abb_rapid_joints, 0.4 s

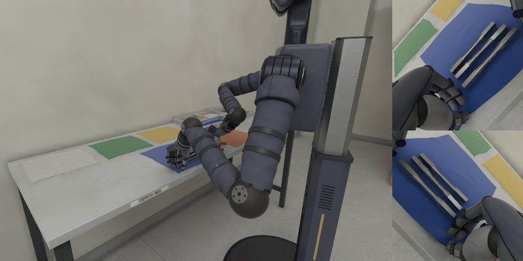R joints 72 17 -114 129 26 -101 124, 352 -22 815, 3 0 -100, 100 -8 3, 4, tips 15 35 124, 24 55 125, 7 54 125, -10 40 66, -21 39 60. L joints 3 36 -22 128 33 -73 6, 418 156 816, 3 -1 -100, -82 56 -3, 7, tips 15 -35 125, 21 -58 125, 4 -56 126, -12 -57 122, -28 -58 110. Torso joints 680. Base. Camera 32 875 1211, 39 -87 -29, -91 -41 0
T_ROB_R: MoveAbsJ [72.4,16.5,-114.4,128.8,25.9,-101.2,123.7], vmax, fine, tool0;
T_ROB_R: g_MoveTo 4.2;
T_ROB_R: Set_thumb [14.6,35.3,124.2];
T_ROB_R: Set_index [23.7,54.7,125.0];
T_ROB_R: Set_middle [6.6,54.4,125.1];
T_ROB_R: Set_ring [-9.7,39.8,66.0];
T_ROB_R: Set_little [-20.9,39.5,59.6];
T_ROB_L: MoveAbsJ [3.0,35.8,-22.3,128.1,32.9,-72.8,5.7], vmax, fine, tool0;
T_ROB_L: g_MoveTo 7.3;
T_ROB_L: Set_thumb [14.5,-34.8,125.0];
T_ROB_L: Set_index [20.9,-58.1,125.3];
T_ROB_L: Set_middle [4.1,-56.1,125.7];
T_ROB_L: Set_ring [-12.5,-56.7,121.8];
T_ROB_L: Set_little [-27.9,-58.0,109.5];
Set_torso [679.6];
Set_base [0.0,0.0,0.0];

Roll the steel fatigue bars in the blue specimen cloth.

T_ROB_R: MoveAbsJ [72.6,16.8,-114.4,128.4,25.8,-100.7,123.3], vmax, fine, tool0;
T_ROB_R: g_MoveTo 0.0;
T_ROB_R: Set_thumb [14.7,42.1,124.4];
T_ROB_R: Set_index [23.8,47.1,124.4];
T_ROB_R: Set_middle [6.6,46.3,125.6];
T_ROB_R: Set_ring [-9.7,39.9,66.2];
T_ROB_R: Set_little [-21.4,39.4,58.8];
T_ROB_L: MoveAbsJ [3.5,35.4,-22.6,127.4,32.8,-72.6,5.5], vmax, fine, tool0;
T_ROB_L: g_MoveTo 0.0;
T_ROB_L: Set_thumb [15.4,-45.6,124.1];
T_ROB_L: Set_index [20.9,-49.9,125.5];
T_ROB_L: Set_middle [4.1,-47.9,124.7];
T_ROB_L: Set_ring [-12.5,-47.4,121.9];
T_ROB_L: Set_little [-27.1,-49.2,109.6];
